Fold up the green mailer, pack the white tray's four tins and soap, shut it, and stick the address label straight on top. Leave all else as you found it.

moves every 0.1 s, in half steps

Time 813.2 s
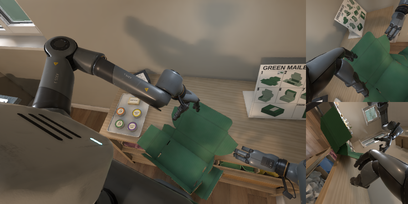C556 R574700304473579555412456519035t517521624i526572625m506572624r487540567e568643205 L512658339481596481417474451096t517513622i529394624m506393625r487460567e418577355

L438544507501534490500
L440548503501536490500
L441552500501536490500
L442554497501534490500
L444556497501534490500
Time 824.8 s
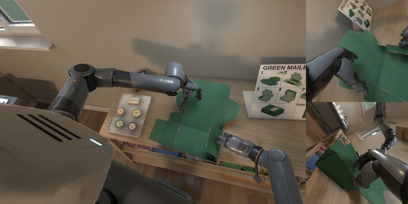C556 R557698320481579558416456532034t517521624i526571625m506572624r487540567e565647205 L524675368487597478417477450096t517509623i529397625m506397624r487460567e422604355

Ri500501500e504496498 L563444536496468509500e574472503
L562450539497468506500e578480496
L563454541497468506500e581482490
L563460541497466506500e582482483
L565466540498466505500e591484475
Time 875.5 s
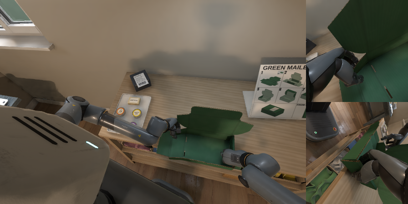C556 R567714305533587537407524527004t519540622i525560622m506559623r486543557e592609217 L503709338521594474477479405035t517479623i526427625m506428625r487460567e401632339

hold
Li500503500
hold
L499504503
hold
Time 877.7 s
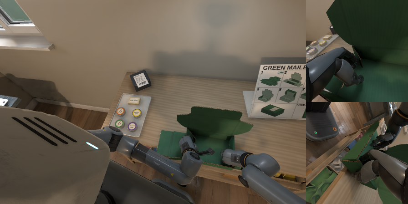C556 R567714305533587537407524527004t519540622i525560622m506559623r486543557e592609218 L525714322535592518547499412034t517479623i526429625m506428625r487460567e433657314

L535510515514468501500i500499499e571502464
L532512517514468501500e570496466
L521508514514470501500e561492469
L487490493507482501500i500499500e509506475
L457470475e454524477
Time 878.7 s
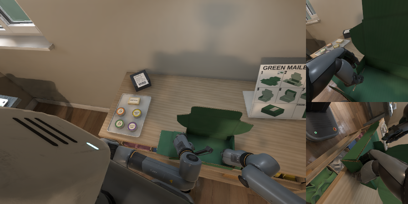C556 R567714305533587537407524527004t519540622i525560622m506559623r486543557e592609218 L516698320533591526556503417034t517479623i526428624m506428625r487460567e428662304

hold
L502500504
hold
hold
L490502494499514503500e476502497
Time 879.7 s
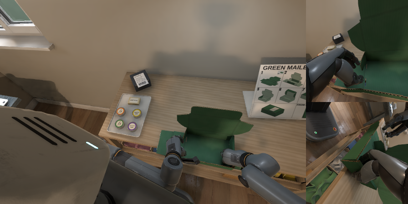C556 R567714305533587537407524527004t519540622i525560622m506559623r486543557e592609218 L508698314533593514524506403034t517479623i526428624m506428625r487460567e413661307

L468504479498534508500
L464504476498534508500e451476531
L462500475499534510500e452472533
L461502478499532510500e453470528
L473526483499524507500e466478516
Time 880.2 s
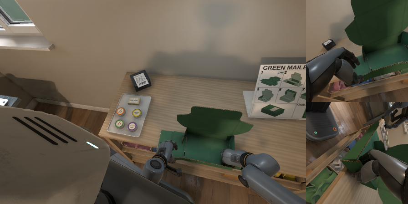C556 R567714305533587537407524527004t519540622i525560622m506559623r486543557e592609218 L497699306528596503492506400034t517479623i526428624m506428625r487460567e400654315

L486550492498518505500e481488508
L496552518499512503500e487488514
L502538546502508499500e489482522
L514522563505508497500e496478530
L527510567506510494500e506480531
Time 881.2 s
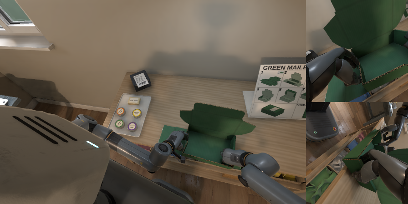C556 R567714305534587537407524527003t519540622i525561622m506559623r486543557e592610218 L513710323533594500467511406035t515479624i526428624m506428625r487460567e405648326

L551510493483526498500t502497500e526486527
L542512489480526502500
L539514479480528504500t502500499i500502500
L535514472480528504500
L530512475481528503500t502501499m500499500
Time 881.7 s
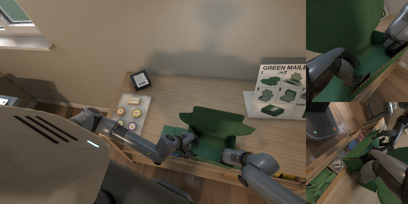C556 R567714305534587537407524527003t519540622i525561622m506559623r486543557e592610218 L523713317528593475444495417032t517476623i526428624m506428625r487460567e411645332

L523512476480528504500t501502500m500499500
L513508482482526505500t501502500
L495490512490516503500e502462533
L476470540t501503501
L467454543501496502500
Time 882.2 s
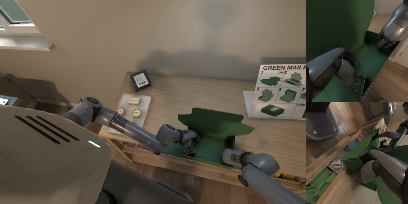C556 R567714305533587537407524527004t518540622i525560622m506559623r486543557e592610218 L522710319521590463433486427034t518478624i526429624m506428625r487460567e413636340

L468446533504492500500t500502501
L473442521510486497500t499500500i500499500
L479446511512482496500e469490497
L489468506508488498500
hold
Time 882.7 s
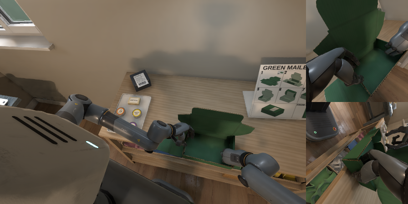C556 R567714305533587537407524527004t518540622i525560622m506559623r486543557e592610218 L516697323527592472441493420035t517479624i526428624m506428625r487460567e403631341

hold
hold
hold
hold
hold
L478504505496486502500
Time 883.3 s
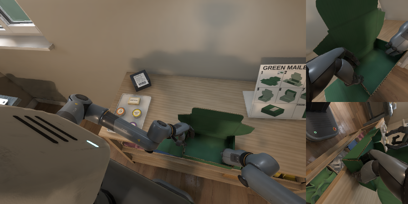C556 R567714305533587537407524527004t518540622i525560622m506559623r486543557e592610218 L516697323527592472441493420035t517479624i526428624m506428625r487460567e403631341

L455510509495470503500
L446520502496466505500
L449528494496466505500e470518473
L453530494495466507500
L460524501495468507500
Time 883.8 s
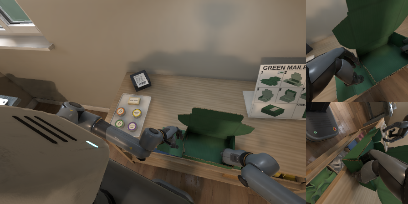C556 R567714305533587537407524527004t518540622i525560622m506559623r486543557e592610218 L502702323531592477468487406035t517479624i526428624m506428625r487460567e394635334

L487502523495468507500
L514484542494468510500
L526500543496476509500
L524530532498484505500
L523544508497484499500e531526490
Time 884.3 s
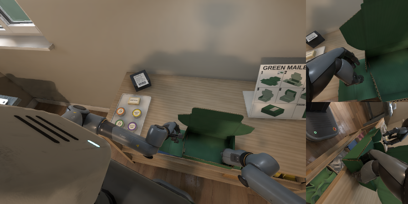C556 R567714305533587537407524527004t518540622i525560622m506559623r486543557e592610218 L504705331530593481493482402035t517479624i526428624m506428625r487460567e400640332

L528540485498484492500e528532480
L542528473499480489500e537540471
L556518469500476487500e547544465
L561512478502474487500e554544466
L556512490504472491500e559538466
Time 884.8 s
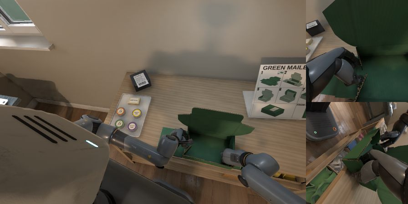C556 R567714305533587537407524527004t518540622i525560622m506559623r486543557e592610218 L516711326543589488511481402035t517479624i526428624m506428625r487460567e411650325

L544510497512470496500e561532465
L532508501516468500500i500501501e560526463
L528508501517468502500e560522463
L527508504517468502500e562518464
L526510506518468504500
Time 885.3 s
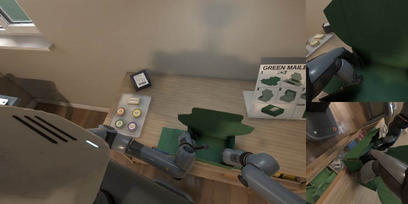C556 R567714305533587537407524527004t518540622i525560622m506559623r486543557e592610218 L525713326544589513540494409034t517479624i526429625m506428625r487460567e428657315

L524510507517470507500
L524508507515470508500
L523508508515468508500i500499499
L521510509514468508500e577486470
L517508507512472509500e571478484
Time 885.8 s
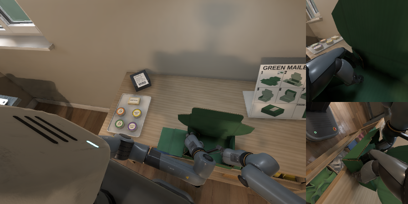C556 R567714305533587537407524527004t518540622i525560622m506559623r486543557e592610218 L530715329530587538565510425034t517479624i526429624m506428625r487460567e448657305

L504504503502496504500i500498500e516490509
L489500497490520494500e452510524
L479498495484532491500e424516532
L478494494484534491500
L477492492485534492500
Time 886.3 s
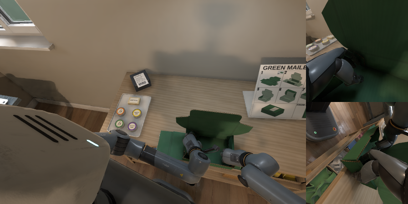C556 R567714305533587537407524527004t518539622i525560622m506559623r486543557e592610218 L528715328538589527554503416035t517479624i526428624m506428625r487460568e439658311

L478490494485534494500
R507516496 L478490496484534495500i500499501r500500499
L476488497482532496500e433480543
L476484502480532497500e437474543
L474478503481532499500e438468541
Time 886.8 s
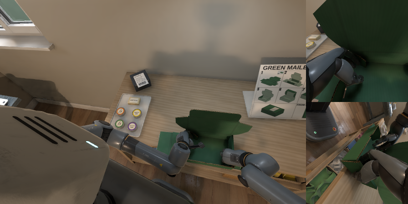C556 R567714305533587537407524527004t518539622i525560622m506560623r486543557e592610218 L521712325546589499525486404035t517479624i526428625m506427625r487459567e420654322

L469466506488530502500e442464540
L463452507495526507500
L465442507497518506500
L473440510
L486462508499502503500i500501500
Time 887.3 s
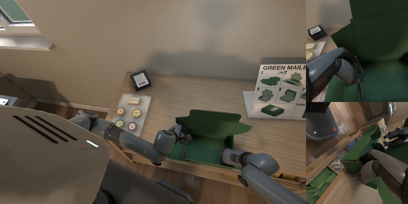C556 R567714305533587537407524527004t518539622i525560622m506560623r486543557e592610218 L512698326541590484507480402035t517479624i526427625m506427625r487459567e406645330

L497488504501500502500
hold
hold
hold
hold
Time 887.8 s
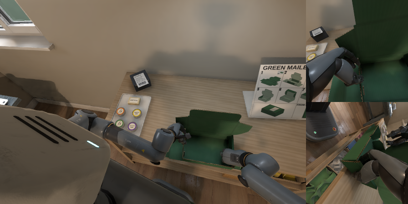C556 R567714305533587537407524527004t518539622i525560622m506560623r486543557e592610218 L511696326541590485507480402034t517479624i526428625m506427625r487459567e406645330

hold
L481518490514506501500e486496499
L459534479530512500500e473498492
L449540473536514499500e466502484
L448538471536512499500e472506481
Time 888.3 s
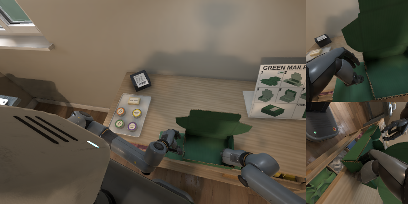C556 R567714305533587537407524527004t518539622i525560622m506560623r486543557e592610218 L502703322540592501499502400034t517479624i526428625m506427625r487459567e401644328

L453536468536512499500e479506482
L455538468535512502500
L456538465535512502500
L457536462535512502500
L459534463535512502500e502518478
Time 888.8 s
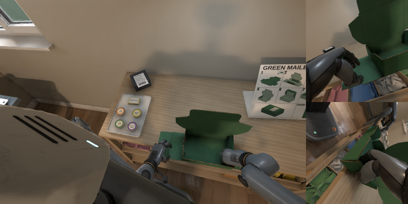C556 R567714305533587537407524527004t518539622i525560622m506560623r486543557e592610218 L489712313541587528487535407034t517479624i526428625m506427625r487459567e397648322

L459536463535512502500e506520478
L462536464535510502500e508522473
L463536461535510502500e509524466
L464536463535512502500e498526454
L463538465534512504500e494526447
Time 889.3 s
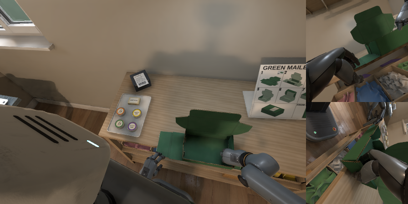C556 R567714305533587537407524527004t518539622i525560622m506560623r486543557e592610218 L478721303544574551478564427034t517479624i526428625m506427625r487459567e398654313

L464540467534510504500e494524442
L467540472534510504500e499524444
L470540487534510504500e500520450
L476538506532510505500e507514462
L492524532521506505500
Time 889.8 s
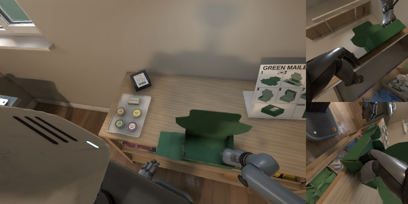C556 R567714305533587537407524527004t518540622i525560622m506560623r486543557e592610218 L470731300547556568469583453034t517479624i526428625m506428625r487459567e399660299

L508506553
L515498560
L514498556
L509500534
L505500513
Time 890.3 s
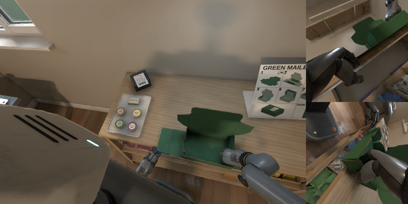C556 R567714305533587537407524527004t518540622i525560622m506559623r486543557e592610218 L473731312547556568469583454034t517479624i526428625m506428625r487459567e399658305

hold
Lm500501500
L502504499500498500500
L504520491505488497500
L508534485511476494500
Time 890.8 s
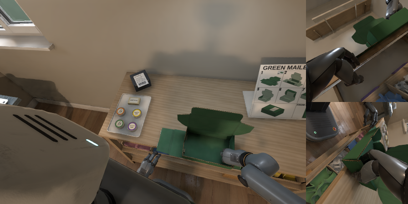C556 R567714305533587537407524527004t518540622i525560622m506559623r486543557e592610218 L473734311544553573473585455034t517479624i526428625m506429625r487459567e401660301

L515540490513470495500m500499500
L520538503510472497500
L522524520505480497500
L521510530502490499500
L514504522
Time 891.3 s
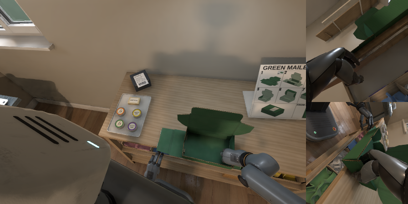C556 R567714305533587537407524527004t518540622i525560622m506559623r486543557e592610218 L478740315532545583484589457034t517479624i526428625m506428625r487459567e418666285

hold
hold
L501500502
L502496504
L502474504
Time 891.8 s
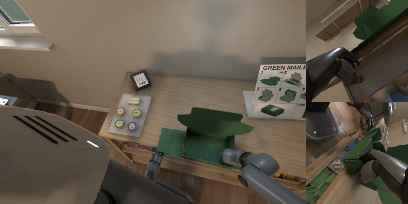C556 R567714305533587537407524527004t518540622i525560622m506559623r486543557e592610218 L478739316531546583484589457034t517479624i526428625m506428625r487459567e418666286

L503448501501502502500
L502438504499508503500
L502438508497516504500e432474560
L504442512497526506500
L505448513497534506500
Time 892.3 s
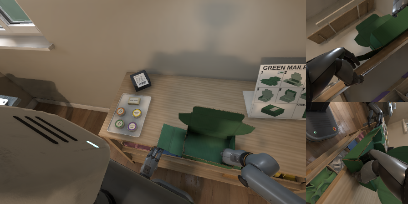C556 R567714305533587537407524527004t518540622i525560622m506559623r486543557e592610218 L478723317541550576474587457034t517479624i526428625m506428625r487459567e401660302

L507454512495536507500
L511456512495536507500
L516454512497534511500
L517450511499534514500
L521448509502532517500
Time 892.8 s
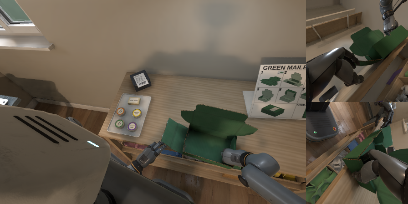C556 R567714305534587537407524528004t519539622i525561622m506558623r486543557e592610218 L482710319557558558451581467034t517479624i526428625m506429624r487459567e391645321

L529448512506530519500
L539456513508528523500
L548464513509526525500m500498500
L554470507509526525500e518460542
L559474500508526523500e526466540
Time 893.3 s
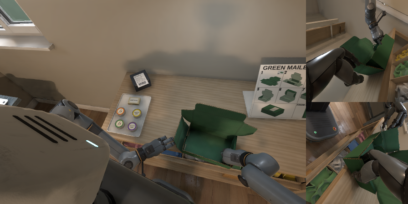C556 R567714305534587537407525528003t519540622i525561622m506558623r486543557e592610218 L493699320556567548428569488034t517479624i526430625m506427624r487459567e390631334

L562482496507528521500i500498500
L563490495507528521500m500501500
L562496496508528523500i500497500
L556504495508526523500i500497500
L548518497511526524500
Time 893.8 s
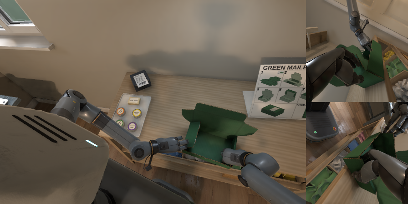C556 R567714305534587537407525528003t519540622i525561622m506558623r486543557e592610218 L508698318552575540416552513032t517479624i525433624m506428624r487459567e399626342

L542528498510524522500i501492501e547494520
L527524499506514515500i501492501
Li501494501
hold
Lt500499500i500499500
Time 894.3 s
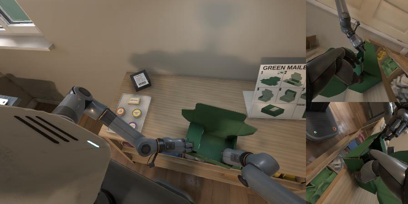C556 R567714305534587537407525528003t519540622i525561622m506558623r486543557e592610218 L512702318549578538413544523037t517479624i526424625m506428624r487459567e406625345

hold
L503502505t500503500i500498500m500496500
L507502517502504504500t500505500i500497500m500495500
L509502529503510505500
L510502535505514509500
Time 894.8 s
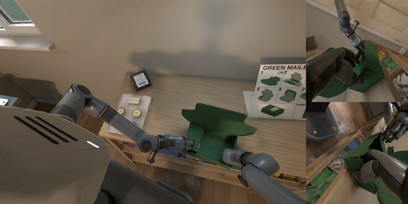C556 R567714305534587537407524528003t519540622i525561622m506558623r486543557e592610218 L513702321549579537413541528045t517483624i527420625m506423624r487459567e406623346

L512506535508516511500
L513516527508520511500i500502500
L510524518507520512500e528480514
L507518512505512509500i500503500
Li500504500
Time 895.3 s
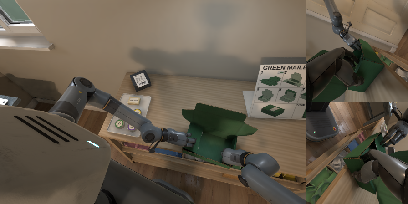C556 R567714305534587537407524528003t519540622i525561622m506558623r486543557e592610218 L515705326548580535416532543045t517483624i527420625m506423624r487459567e411617350

Li500505500
hold
L501506502500500504500i500505500
L503516501503502514500i499506500
L506524499504504525500
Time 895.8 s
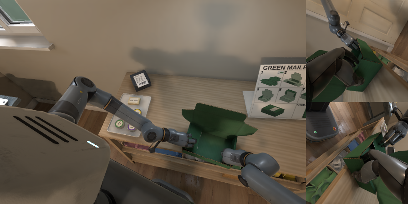C556 R567714305534587537407524528003t519540622i525561622m506558623r486543557e592610218 L515707326543583535414525544044t517483624i526424625m506423624r487459567e412617350

L508520498506500531500i500505499
L507512496508494532500
L504508498508488532500i500501500
L502506499507484530500
L503504501509482529500i500499500
